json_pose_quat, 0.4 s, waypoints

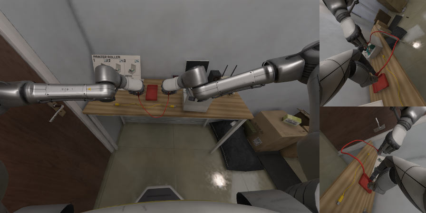R 631 -83 1082, 53 -8 -85, 14 99 0, 0, tips 17 39 134, 19 61 136, 7 48 68, -11 46 60. L 635 98 1082, 50 5 -87, -10 100 0, 0, tips 17 -39 134, 18 -60 136, 7 -49 68, -11 -47 60. Base. Head -3 48. Camera 133 -4 1521, 67 -4 -75, -5 -100 0
{"right": {"position": [0.631, -0.083, 1.082], "rotation": [0.277, 0.069, 0.958, -0.020], "gripper": 0.000, "thumb": [0.017, 0.039, 0.134], "index": [0.019, 0.061, 0.136], "middle": [0.007, 0.048, 0.068], "ring": [-0.011, 0.046, 0.060]}, "left": {"position": [0.635, 0.098, 1.082], "rotation": [0.259, -0.047, 0.965, 0.011], "gripper": 0.000, "thumb": [0.017, -0.039, 0.134], "index": [0.018, -0.060, 0.136], "middle": [0.007, -0.049, 0.068], "ring": [-0.011, -0.047, 0.060]}, "base": [0.000, 0.000, 0.000], "head": [-0.052, 0.838]}

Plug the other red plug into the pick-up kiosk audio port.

{"right": {"position": [0.632, -0.083, 1.081], "rotation": [0.276, 0.069, 0.958, -0.020], "thumb": [0.021, 0.055, 0.128], "index": [0.020, 0.046, 0.130], "middle": [0.007, 0.047, 0.069], "ring": [-0.011, 0.045, 0.061]}, "left": {"position": [0.635, 0.098, 1.081], "rotation": [0.260, -0.051, 0.964, 0.012], "thumb": [0.017, -0.049, 0.131], "index": [0.019, -0.052, 0.132], "middle": [0.007, -0.048, 0.068], "ring": [-0.011, -0.046, 0.060]}, "base": [0.090, -0.001, -0.017]}
